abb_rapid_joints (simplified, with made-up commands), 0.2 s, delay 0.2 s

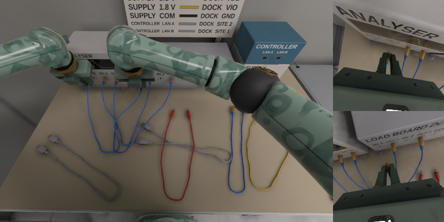R joints 82 -7 -76 72 85 -114 110, 552 90 93, 40 -1 -92, 1 -100 1, 11. L joints 86 54 -84 98 89 -85 73, 584 298 73, 39 1 -92, 1 -100 -1, 11. Torso joints 307. Base. Head 0 54. Camera 152 0 474, 59 0 -80, 0 -100 0
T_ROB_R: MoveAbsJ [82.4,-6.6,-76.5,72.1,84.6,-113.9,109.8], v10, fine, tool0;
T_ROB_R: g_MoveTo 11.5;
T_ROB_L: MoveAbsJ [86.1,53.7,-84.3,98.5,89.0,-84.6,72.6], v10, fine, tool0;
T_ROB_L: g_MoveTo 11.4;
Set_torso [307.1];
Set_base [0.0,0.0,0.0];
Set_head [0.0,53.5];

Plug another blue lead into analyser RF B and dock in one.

T_ROB_R: MoveAbsJ [82.1,-6.4,-76.4,72.0,83.9,-113.2,109.2], v10, fine, tool0;
T_ROB_R: g_MoveTo 0.5;
T_ROB_L: MoveAbsJ [84.9,52.8,-84.4,97.1,87.3,-82.9,71.9], v30, fine, tool0;
T_ROB_L: g_MoveTo 0.0;
Set_base [0.2,0.0,0.0];
Set_head [0.0,53.4];
